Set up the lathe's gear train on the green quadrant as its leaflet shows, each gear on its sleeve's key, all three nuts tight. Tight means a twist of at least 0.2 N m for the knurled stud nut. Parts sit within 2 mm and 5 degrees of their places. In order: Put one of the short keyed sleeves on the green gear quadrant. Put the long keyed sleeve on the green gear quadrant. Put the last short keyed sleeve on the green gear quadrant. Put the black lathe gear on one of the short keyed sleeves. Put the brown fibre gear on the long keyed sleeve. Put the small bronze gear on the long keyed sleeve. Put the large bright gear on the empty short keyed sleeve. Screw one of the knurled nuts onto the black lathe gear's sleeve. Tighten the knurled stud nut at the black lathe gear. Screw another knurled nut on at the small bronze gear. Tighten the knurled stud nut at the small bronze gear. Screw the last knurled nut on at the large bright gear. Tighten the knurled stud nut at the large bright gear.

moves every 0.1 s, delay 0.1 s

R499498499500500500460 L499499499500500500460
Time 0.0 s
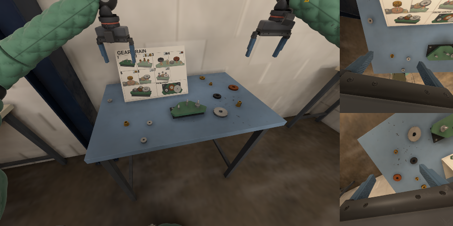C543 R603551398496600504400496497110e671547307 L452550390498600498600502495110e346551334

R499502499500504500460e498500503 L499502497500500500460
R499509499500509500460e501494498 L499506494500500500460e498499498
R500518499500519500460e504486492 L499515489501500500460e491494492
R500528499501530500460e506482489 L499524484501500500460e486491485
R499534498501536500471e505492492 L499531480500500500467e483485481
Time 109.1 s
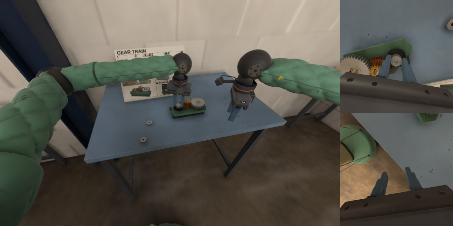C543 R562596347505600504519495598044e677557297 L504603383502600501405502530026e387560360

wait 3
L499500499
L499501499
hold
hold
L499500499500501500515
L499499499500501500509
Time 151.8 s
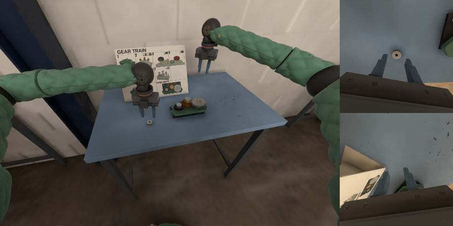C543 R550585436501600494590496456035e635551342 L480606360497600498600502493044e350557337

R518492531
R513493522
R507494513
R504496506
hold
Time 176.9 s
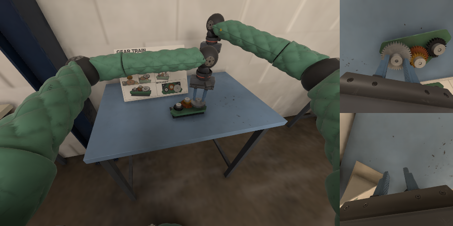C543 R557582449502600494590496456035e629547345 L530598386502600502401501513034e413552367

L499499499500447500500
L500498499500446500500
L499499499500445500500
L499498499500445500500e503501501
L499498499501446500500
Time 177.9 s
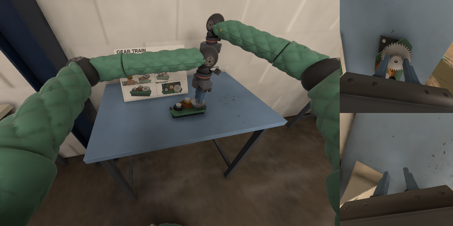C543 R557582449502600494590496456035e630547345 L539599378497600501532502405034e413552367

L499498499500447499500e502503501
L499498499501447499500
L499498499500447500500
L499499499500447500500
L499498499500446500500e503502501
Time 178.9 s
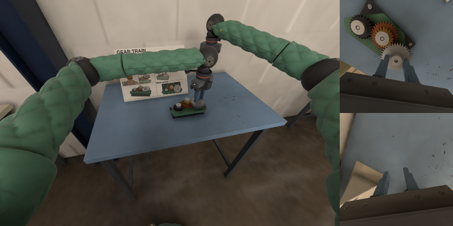C543 R557583449502600494590496456035e630547345 L542599389499600497570502571034e413553367

L499499499500486499500
L499500499500513500500
L500500499500537500500
L500500499500550500500e503503501
L500500499500554500500
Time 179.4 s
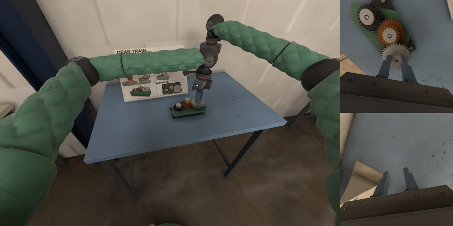C543 R557583449502600494590496456035e630547345 L542599390500600497564502577026e413553368

L500500499500555500500
L500500499500554500500
L500499499500555500500e503503501
L500500499500555500500
L500500499500554500500
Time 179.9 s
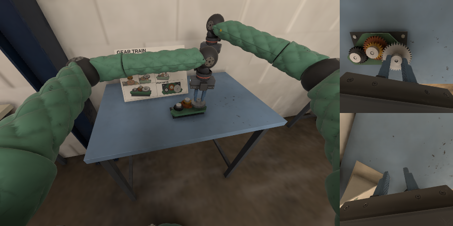C543 R557583449502600494590496456035e630547345 L544598383498600499599502486026e413552368

L500500499500555500500e503504501
L500500499500555500500
L500500499500556500500
L500500499500555500500e503504501
L500500499500555500500
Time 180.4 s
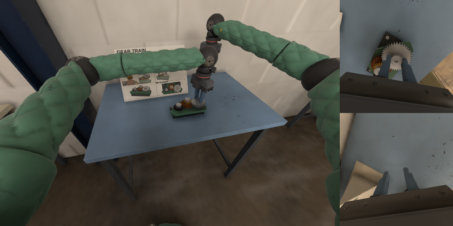C543 R557582449502600494590496456035e630547345 L539598378497600501541502409026e413552368

L500500499500554500500
L500500499500555500500e503504501
L500500499500554500500
L500500499499554500500
L500500499499555500500e503504501
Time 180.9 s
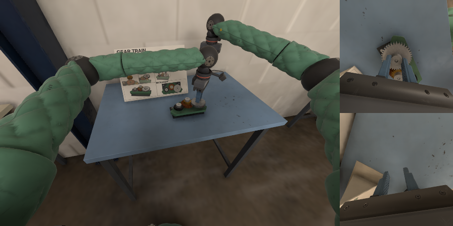C543 R557582449502600494590496456035e630547345 L533598379499600503445502417026e413552368

L500500499500556500500
L500500499500554500500
L500500499500555500500
L500500499500554500500e503503501
L500500499500556500500
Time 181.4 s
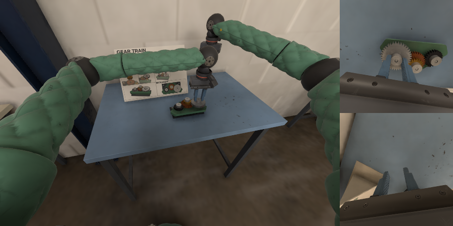C543 R557582449502600494590496456035e630547345 L530598386502600502400501502026e413553368

L500500499500555500500
L500500499500554500500e502504501
L500500499500547500500
L500500499500529500500
hold
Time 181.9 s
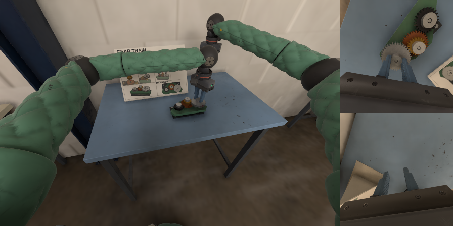C543 R557582449502600494590496456035e630546345 L534598391502600500447501585026e413552368

hold
L499499499500500500500
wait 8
L499499499500499500515
L499500499500494500509
L499500499500476499500
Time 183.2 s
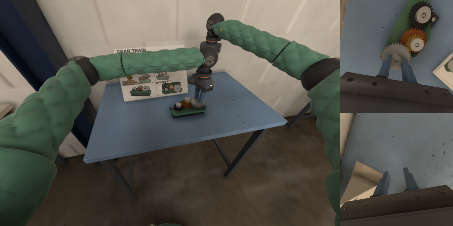C543 R557582449502600494590496456035e629546345 L534598391502600499453501588026e413552367

L499499499500457499500
L499498499500448500500e503501501
L499498499500447500500
L500497499501446500504
L499499499500447500500
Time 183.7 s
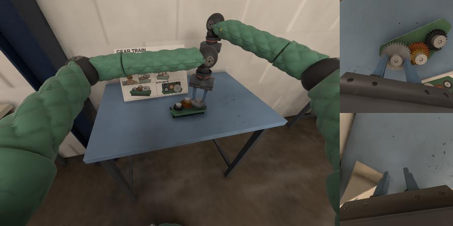C543 R557582449502600494590496456035e629546345 L531598388502600501405502532035e412552367

L499499499500445500500e503503501
L498499499500446500500
L499497499500446500500
L499498498500446500500e503503501
L500498498500447500500
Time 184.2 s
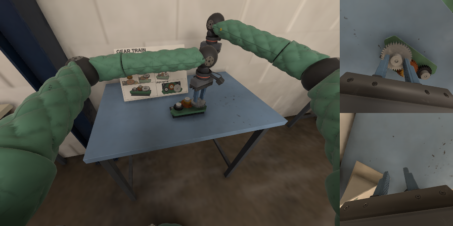C543 R557582449502600494590496456035e629546345 L531598381500600502423502436035e412553367

L500498499501447500500
L499499499500446500500e503503501
L499499499500446500500
L499498499500446500500
L499499499500446500500e503504501
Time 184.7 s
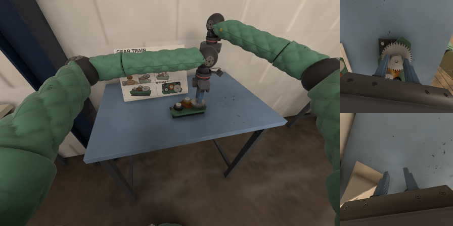C543 R557582449502600494590496456035e629546345 L537598378498600502513502401035e413552367

L499499499500446500500
L499498499501447500500
L499499499501447500500e502505501
L499499499500447499500
L499498499500447499500e502503501
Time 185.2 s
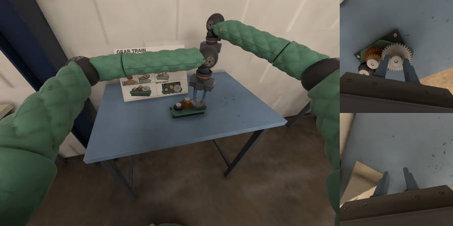C543 R557582449502600494590496456035e629546345 L543599381497600500591503459035e413552367

L499498499500446500500
L499498499500445500500e503501502
L499500498500446500500
L499498499501446500500
L500499499501446500465e503505501
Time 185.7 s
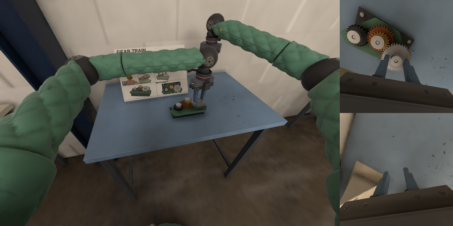C543 R557582449502600494590496456035e629547345 L543599388499600497584502555035e413552367

L499498499500461499500
hold
L499498500500512500500
L499498499500538500500e503502502
L499498499500552500500
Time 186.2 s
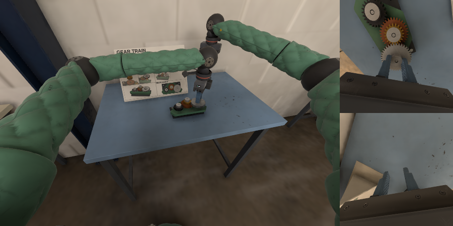C543 R557582449502600494590496456035e629547345 L541599391500600497550502587026e413552367

L499498499500556500500
L499498499500555500500e503504502
L499498499500556500500
L499498499500556500500e503504501
L499498499500555500500
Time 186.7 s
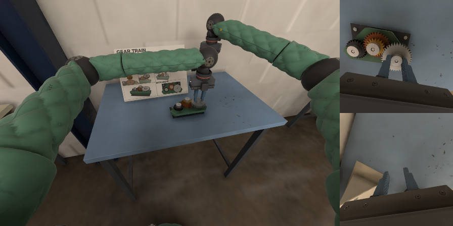C543 R557582449502600494590496456035e629546345 L544599384498600498600502503026e413552367

L500498499500556500500e503503501
L500498499500556500500
L500498499500555500500
L500498499500555500500e504504501
L500498499500555500500
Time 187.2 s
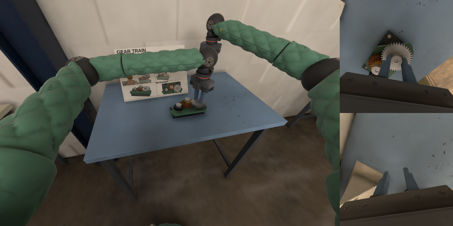C543 R557582449502600494590496456035e630547345 L540599378497600501554502416026e413553367

L500498499500555500500
L500498499500555500500e504503501
L500498499500556500500
L500498499500556500500
L500498499500555500500e504503501
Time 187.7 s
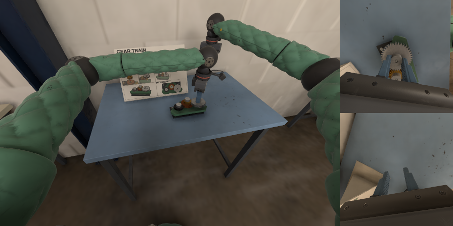C543 R557582449502600494590496456035e630546345 L533599379499600503454502411026e413552367

L500498499500556500500
L500498499500555500500
L500498499500548501500
L500498499500536501500e504501501
L500498499500529500500
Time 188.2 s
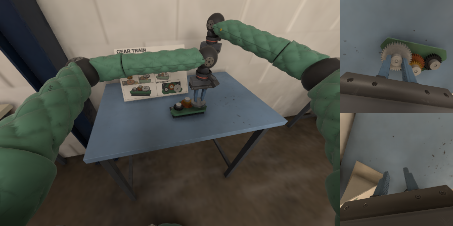C543 R557582449502600494590496456035e630546345 L530599385502600502401502489026e413553367

L500498499500527500500
L499499499500496500500
hold
hold
hold
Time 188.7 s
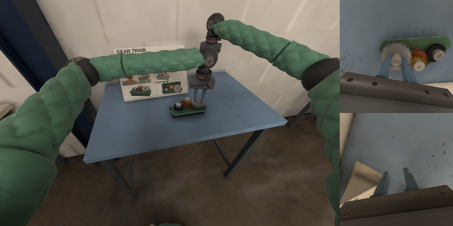C543 R557582449502600494590496456035e630546345 L530599386502600502400501509026e413553367

hold
L499498499500507500500
L499498499500514500500
L499498499500511500500
hold
hold
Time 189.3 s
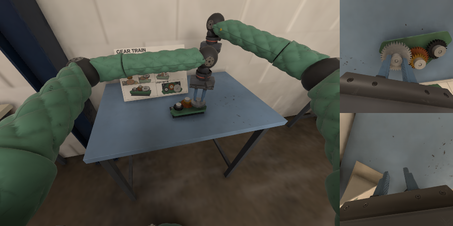C543 R557582449502600494590496456035e629546345 L530599387502600501402501520026e413553367

hold
hold
L499498499500502500515
L499498499500502500509e502499501
Le502499501
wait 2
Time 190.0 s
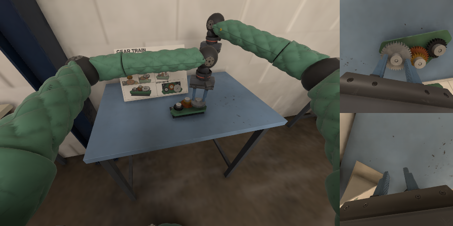C543 R557582449502600494590496456035e629546345 L530598387502600502402501521036e413552367

L499497499
L499493499
L498487499
L489480500
L477477502
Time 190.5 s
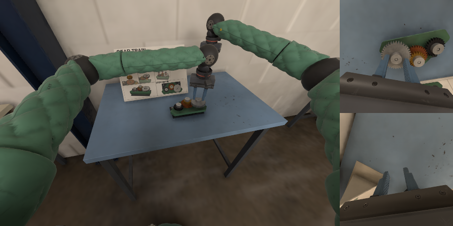C543 R557582449502600494590496456035e629546345 L530596387502600501402501522035e413551367

L463480503
L453485502
L449488502e457499487
L448488502e457497485
L449487502
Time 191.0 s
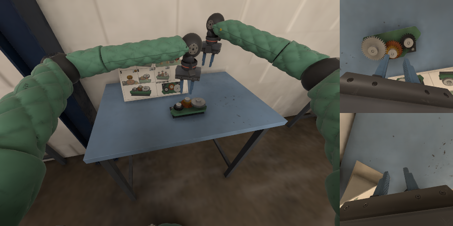C543 R557582449502600494590496456035e630546345 L510587389502600502402502522035e394547362

L449488502
L448487502
L448487502e461499479
L452488503
L459490502
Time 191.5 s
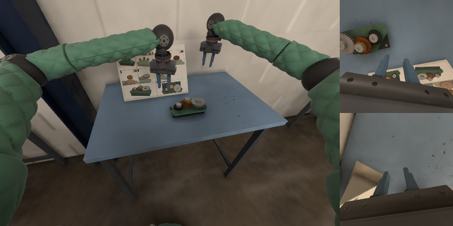C543 R558582449502600494590496456035e630546345 L482581391502600502402502522035e370545351

L471492501
L482495500
L491497500
hold
L500498499
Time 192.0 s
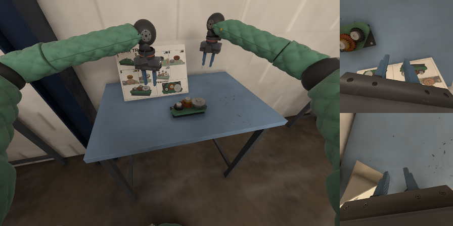C543 R558582449502600494590496456035e630546345 L468577392502600501402502522035e360545344

hold
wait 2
L501499499
L501500499
hold
hold
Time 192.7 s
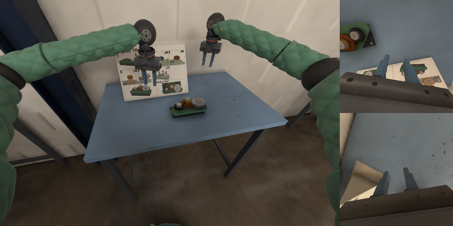C543 R558582449502600494590496456035e630546345 L468578392502600501402501522035e360545344

hold
hold
hold
hold
hold
